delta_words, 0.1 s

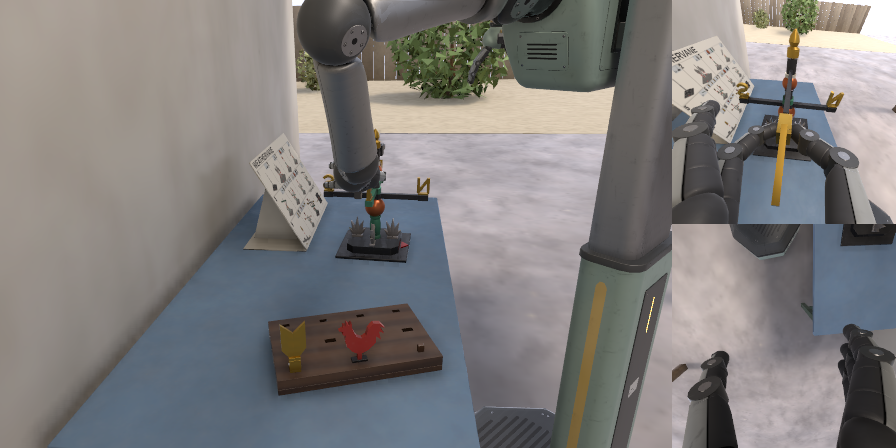R 486 156 1609, 0 100 0, -99 0 15, 126, tips 0 -75 145, 23 74 147, 0 74 147, -23 74 147. L 59 336 1176, 14 31 94, 99 1 -14, 9, tips 0 15 145, 23 -78 145, 0 -12 146, -23 -89 140. Base. Camera 609, -1 36 93, 100 2 0

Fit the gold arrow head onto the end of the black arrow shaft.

R right 0m500500500r500500500 L right 1 away 2 close 9t500482492i500500500m500527485r500500500 B500500500
